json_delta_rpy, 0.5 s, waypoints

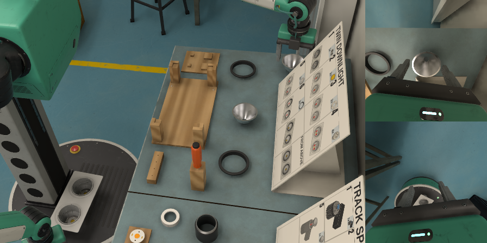R 168 -438 611, -1 2 -100, -79 -62 0, 66. L 806 250 853, 0 0 -100, 98 -17 0, 87. Base. Camera 738 -957 1868, -18 65 -74, 98 19 -6

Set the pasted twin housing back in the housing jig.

{"right": {"position": {"x": -13.0, "y": 123.2, "z": -25.3}, "rotation": {"roll": 23.4, "pitch": 16.7, "yaw": -16.2}}, "left": {"position": {"x": 0.1, "y": 0.0, "z": -0.1}, "rotation": {"roll": -0.1, "pitch": 0.0, "yaw": 0.0}}, "base": {"forward": 0.0, "left": 0.1, "turn_left": 0.0}}
